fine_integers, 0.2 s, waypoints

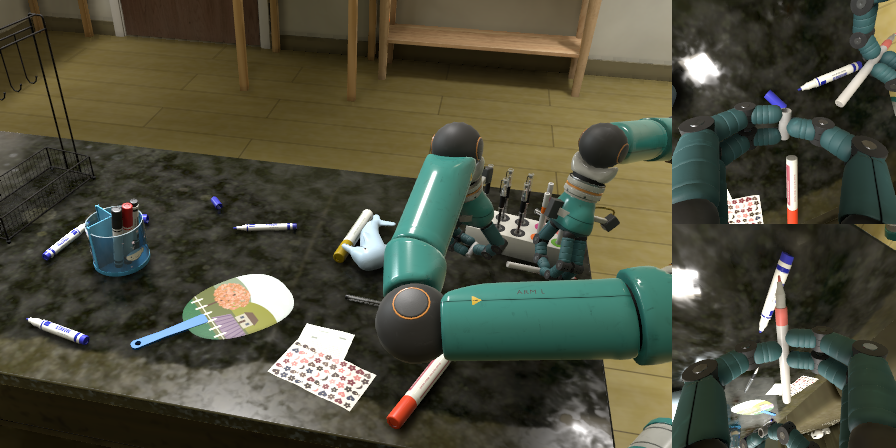R 449 74 558, -1 36 -93, -87 45 18, 3, tips 0 -10 129, 12 9 130, -12 9 130. L 539 162 594, 0 -31 -95, -97 -22 7, 4, tips 0 11 128, 12 -10 129, -12 -9 129. Base. Camera -35 905 1277, 65 -51 -57, -62 -79 0
44906,7390,55778,-14774,25193,4804,283,0,-1046,12865,1152,946,12973,-1151,947,12970,53856,16177,59422,22592,-17906,2889,353,0,1110,12776,1152,-955,12898,-1151,-950,12896,0,0,0

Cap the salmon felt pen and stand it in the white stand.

48756,4946,58461,-9631,27240,7284,0,0,334,11930,1152,-195,12307,-1152,-172,12309,50151,14363,61710,24053,-13029,2798,0,0,-57,11950,1152,74,12299,-1151,83,12298,8,-13,-2
